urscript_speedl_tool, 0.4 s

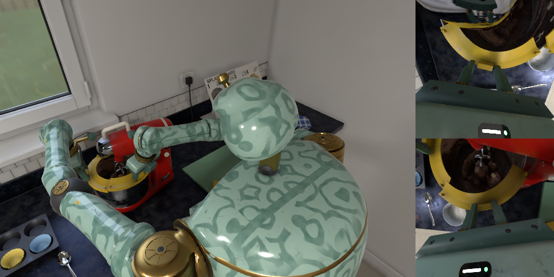R -241 683 684, -33 92 23, 57 0 82, 31. L -446 702 706, 11 98 16, 43 10 -90, 44. Base. Camera 899, 0 61 79, 100 0 0

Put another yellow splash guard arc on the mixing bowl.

speedl(in_tool([0.005, 0.004, 0.012, 0.00, 0.00, 0.00]), a=5) # right
rq_move(255) # right
speedl(in_tool([0.000, 0.000, 0.000, 0.00, 0.00, 0.00]), a=5) # left
rq_move(153) # left
set_base([0.000, 0.000, 0.000])
